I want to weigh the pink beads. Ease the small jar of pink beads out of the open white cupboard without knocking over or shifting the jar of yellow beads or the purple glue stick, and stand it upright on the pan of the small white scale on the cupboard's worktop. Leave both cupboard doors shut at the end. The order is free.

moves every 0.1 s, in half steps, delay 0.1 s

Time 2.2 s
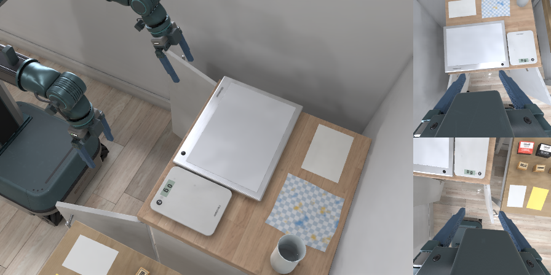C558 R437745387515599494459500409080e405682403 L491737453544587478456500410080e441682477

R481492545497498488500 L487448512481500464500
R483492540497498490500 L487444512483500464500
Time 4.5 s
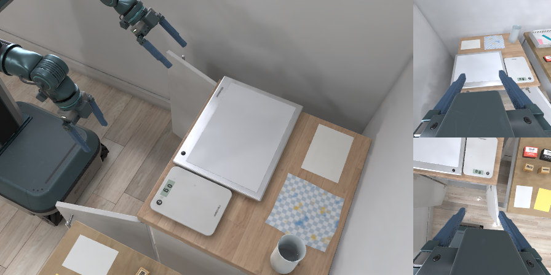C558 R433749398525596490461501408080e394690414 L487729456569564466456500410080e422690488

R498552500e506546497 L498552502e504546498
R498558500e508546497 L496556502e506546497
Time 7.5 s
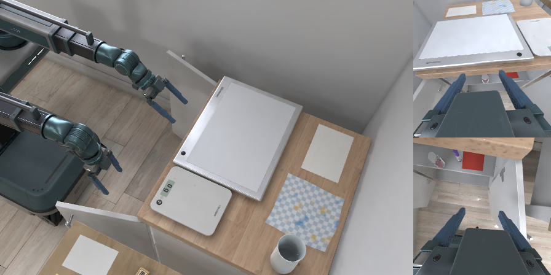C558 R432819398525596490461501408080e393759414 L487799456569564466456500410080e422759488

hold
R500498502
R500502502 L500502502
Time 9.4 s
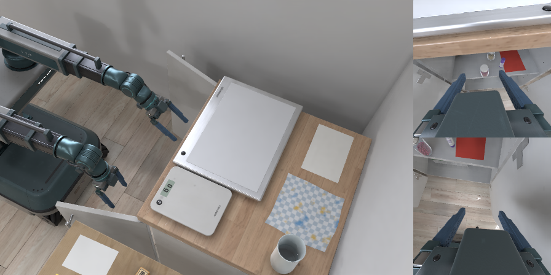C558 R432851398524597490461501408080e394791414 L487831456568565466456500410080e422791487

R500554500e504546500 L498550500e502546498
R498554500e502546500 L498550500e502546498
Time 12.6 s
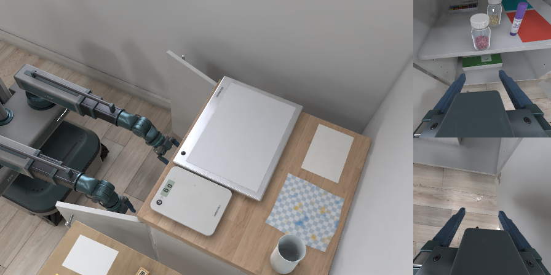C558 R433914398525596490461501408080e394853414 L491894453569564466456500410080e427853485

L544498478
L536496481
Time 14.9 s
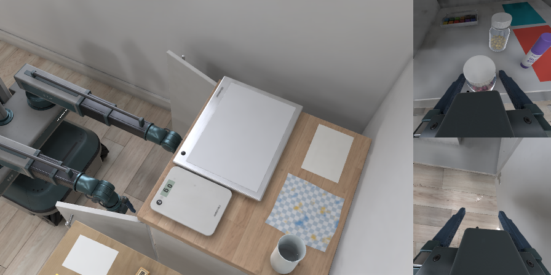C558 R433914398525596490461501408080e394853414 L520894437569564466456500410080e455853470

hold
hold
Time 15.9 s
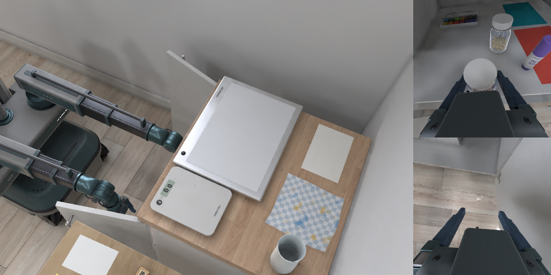C558 R433914398525596490461501408080e394853414 L521894437569564466456500410054e456853470

L500496500500500500490
L500496500500500500490
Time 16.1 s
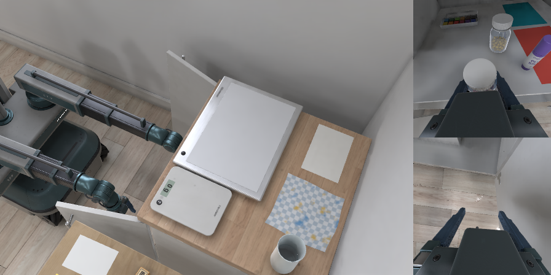C558 R432914398525596490461501408080e394853414 L521894437569564466456500410053e456853470

L500494500500500498490
L500488500497500494500
L500480500495500491500
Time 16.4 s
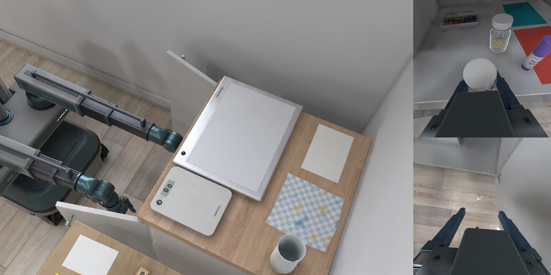C558 R433914398525596490461501408080e394853414 L521894437569563466456500410053e455853470

L500476500495500489500
L500476500495500491500
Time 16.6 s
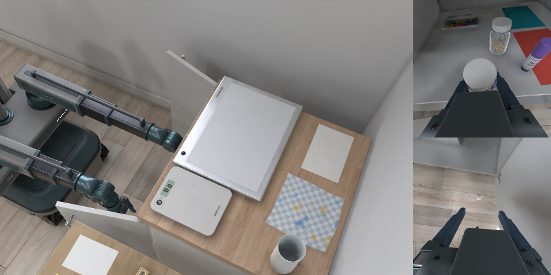C558 R433914398525596490461501408080e394853414 L521892437571560465456500410053e454853470

L500484500497500492500
hold
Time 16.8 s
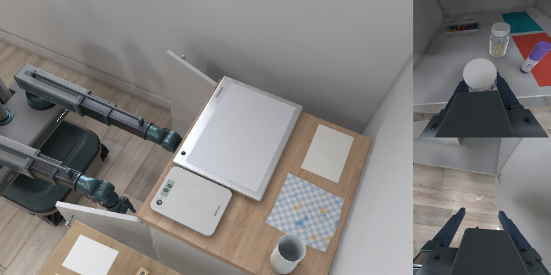C558 R433914398525596490461501408080e394853414 L521890437573557464456500410053e453853471

hold
hold
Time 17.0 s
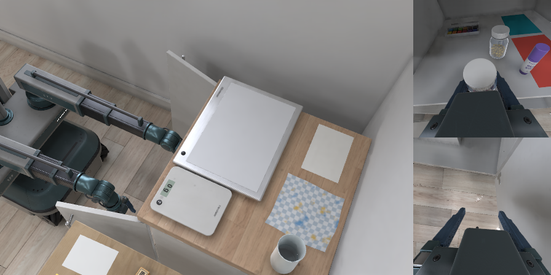C558 R433914398525596490461501408080e394853414 L521890437574557464456500410053e453853471

L483496506
L464496517
L447496525
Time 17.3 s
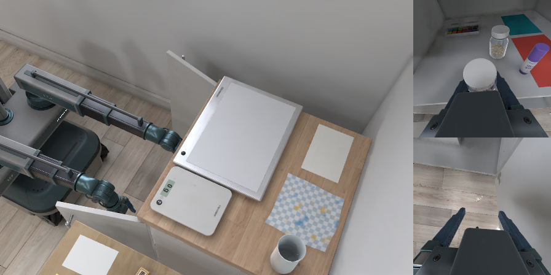C558 R433914398525596490461501408080e394853414 L519890438574557464456500410053e450853472

L437498528
L428498533
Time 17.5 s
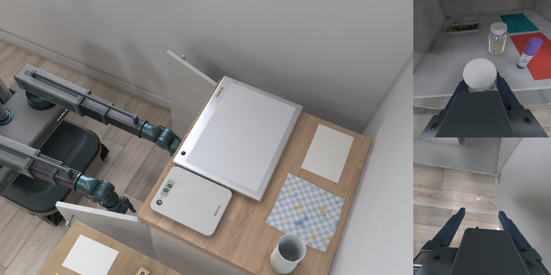C558 R433914398525596490461501408080e394853414 L514890441574557464456500410053e443853475

L420498538
L420498540
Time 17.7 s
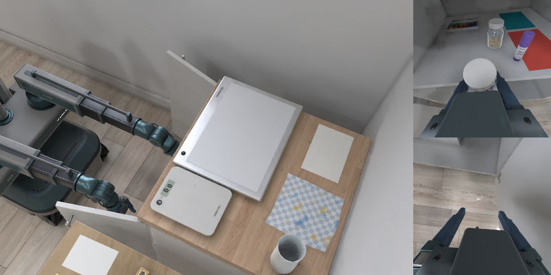C558 R433914398525596490461501408080e394853414 L506890444574557464456500410053e435853479

L424498538
L435498530
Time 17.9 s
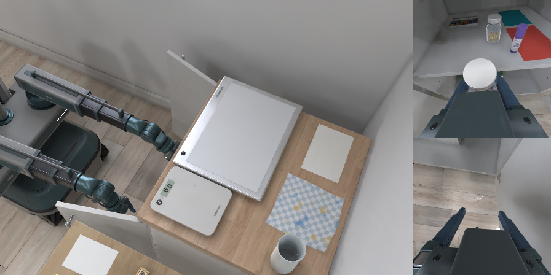C558 R432914398525596490461501408080e394853414 L498890448574557464456500410053e427853483

L447498525
L469498514
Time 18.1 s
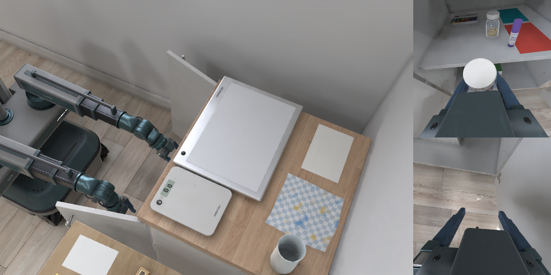C558 R432914398525596490461501408080e394853414 L491890451574557464456500410053e422853486

hold
hold
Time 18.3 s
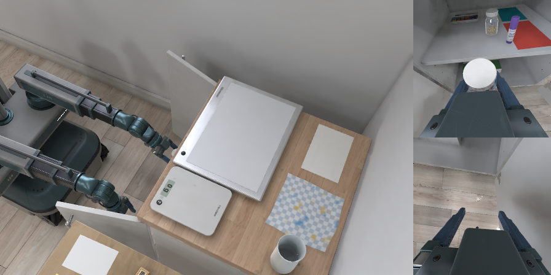C558 R432914398525596490461501408080e394853414 L488890453574557464456500410053e420853486

hold
hold
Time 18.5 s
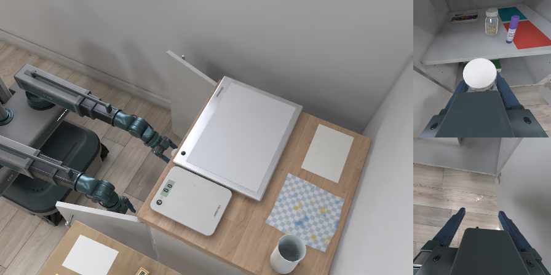C558 R433914398525596490461501408080e394853414 L489890453574557464456500410053e420853486

L498496500
R500492500 L498492500
R500484500e500486500 L500484500e502486502
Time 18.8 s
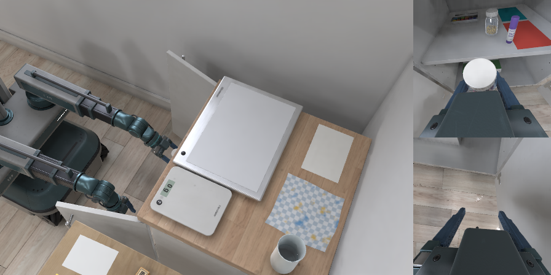C558 R433914398525596490461501408080e394853414 L489889453574557464456500410053e420853486

R498474500e500476500 L500474500e502476502
R498466500e500470500 L500468500e502470502
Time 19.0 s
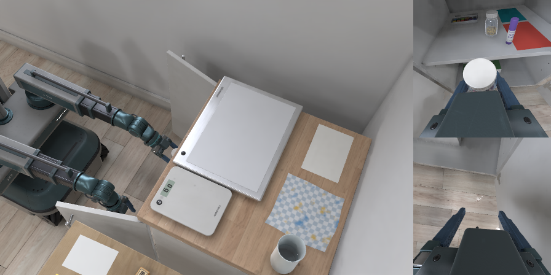C558 R433912398525596490461501408080e394851414 L489887452574557464456500410053e420851486

R498460500e500462500 L498460500e500462502
R500454500e500458500 L498454500500500500500e500458502
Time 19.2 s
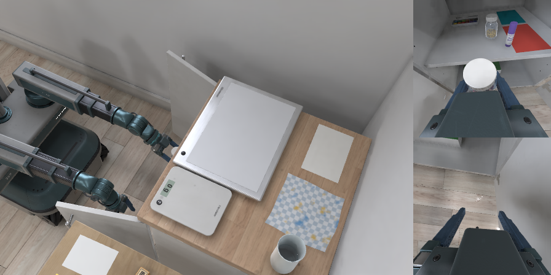C558 R432908398525596490461501408080e394847414 L489884452574557464456500410053e420847486

R500448500e500454500 L498448500e498454502
R500442500e496454502 L500442500e499454504
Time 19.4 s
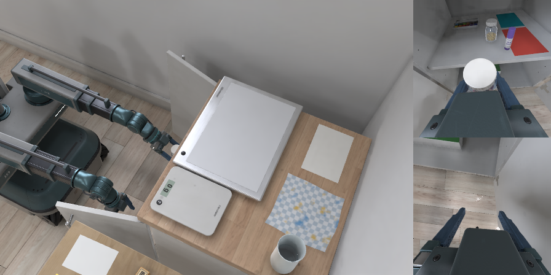C558 R432903398525596490461501408080e394842414 L489879452574557464456500410053e420842486

R500438500e494454503 L500438502e497454504
R500438500e496454502 L498440502e497454504
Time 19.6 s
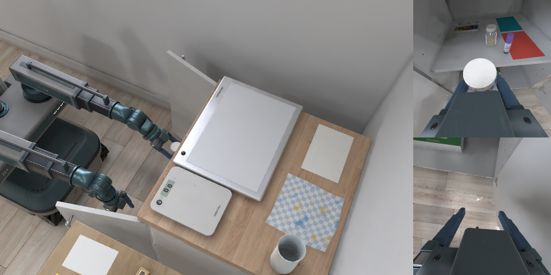C558 R433898398526596490461501408080e393837415 L489873452574556463456500410053e420837487

R498438502e498454502 L498442500e498454502
R498440502e500454500 L500446500e500454500
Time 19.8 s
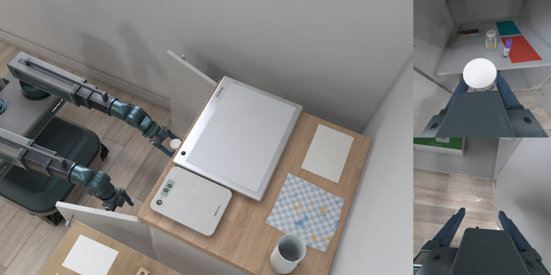C558 R433893398527596489461501408080e393832415 L489868453575555463456500410053e420832487

R498440500e500454500 L500444500e500454502
R500440500e500454500 L498444500e500454502
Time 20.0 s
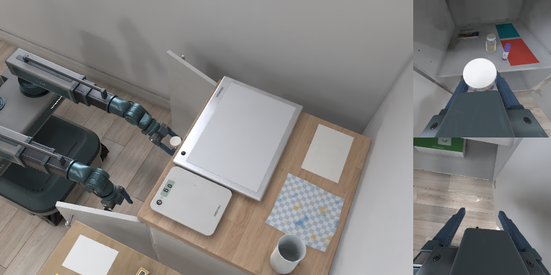C558 R432888398527596489461501408080e393827415 L489863453575555463456500410053e420827487

R500440500e500454500 L498444500e500454502
R500440500e500454500 L498446500e500454502
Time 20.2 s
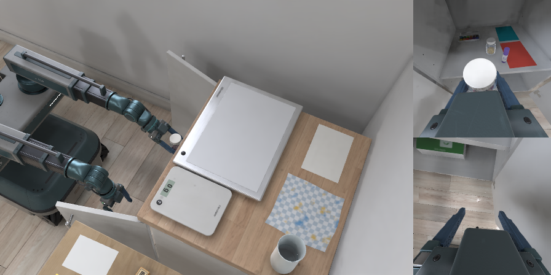C558 R433883398527596489461501408080e393822415 L489858453575555463456500410053e420822487

R498440500e500454500 L500446500e500454502
R498438500e498454500 L500444500e500454502
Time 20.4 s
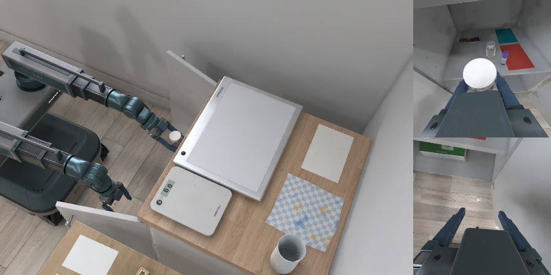C558 R433878398526596489461501408080e393817415 L489853452575556463456500410053e420817487

R498438500e498454500 L498444500e500454502
R500438500e500454500 L498444500e498454502
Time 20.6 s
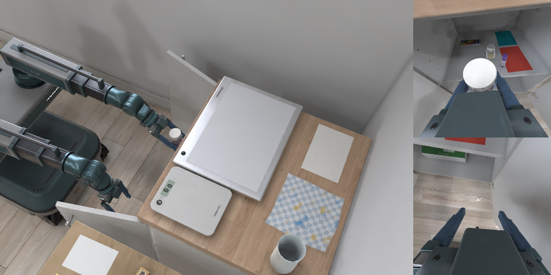C558 R432873398527596489461501408080e393812415 L489848452575555463456500410053e420812487

R500442500e502454500 L498446500e500454502
R500440500e502454500 L500446500e502454502
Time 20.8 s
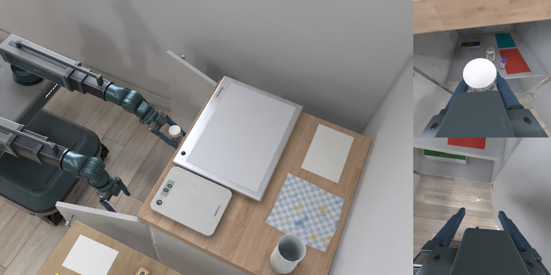C558 R433868398527596489461501408080e393807415 L489843452575556463456500410053e420807487

R498440500e500454500 L498446500e500454502
R498440500e498454500 L498444502e500454502
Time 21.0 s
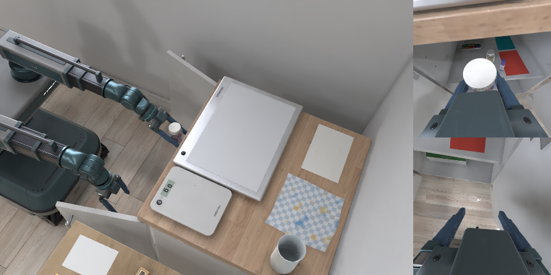C558 R433863398527596489461501408080e393802415 L489838452575556463456500410053e420802487

R498440500e500454500 L498444502e500454502
R500440500e500454500 L500446500e500454502
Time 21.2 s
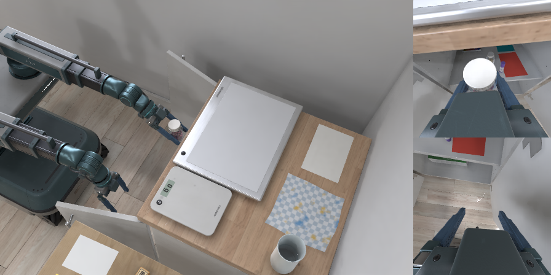C558 R432858398526596489461501408080e393797415 L489833453575555463456500410053e420797487

R500438502e498454502 L500444500e500454502
R500440502e500454500 L498444500e500454502
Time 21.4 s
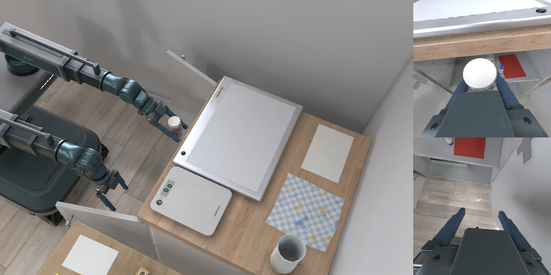C558 R433853398527596489461501408080e393792415 L489828452575556463456500410053e420792487

R498438500e498454500 L498444500e498454502
R498442500e500454500 L498446500e500454502
